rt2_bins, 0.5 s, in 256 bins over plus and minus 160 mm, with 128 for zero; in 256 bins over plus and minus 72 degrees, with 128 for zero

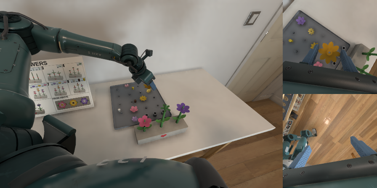R 229 -542 1149, 0 0 -100, 0 -100 0, 110. L 512 189 1005, 45 -23 -86, -46 -89 0, 59. Base. Head 26 44. Camera 103 36 1357, 65 31 -70, 44 -90 0

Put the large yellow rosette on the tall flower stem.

0 128 128 128 128 128 128 0 62 62 170 128 128 99 127 128 128 128 128 128
